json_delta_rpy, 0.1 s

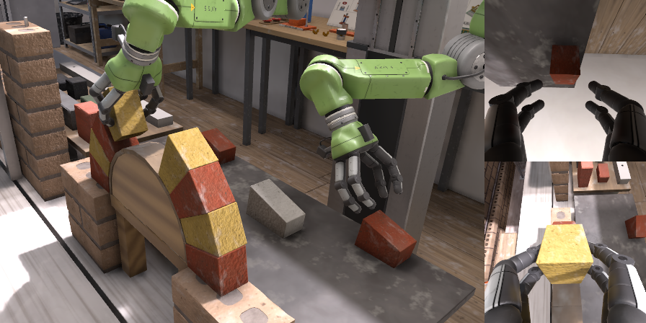R 604 -130 248, 0 -56 -83, -100 0 0, 49, tips 18 -33 146, 18 32 146, -18 33 146, -18 -33 146. L 269 233 109, -1 64 -77, -100 -1 0, 70, tips 18 43 146, 18 -43 146, -18 -43 146, -18 43 146. Base. Camera 958 644 550, -58 -69 -44, -77 64 3

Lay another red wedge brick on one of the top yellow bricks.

{"right": {"position": {"x": 0.5, "y": 0.2, "z": -5.4}, "grip": 0.27}, "left": {"position": {"x": 0.1, "y": 1.4, "z": -5.7}, "grip": 0.56}}
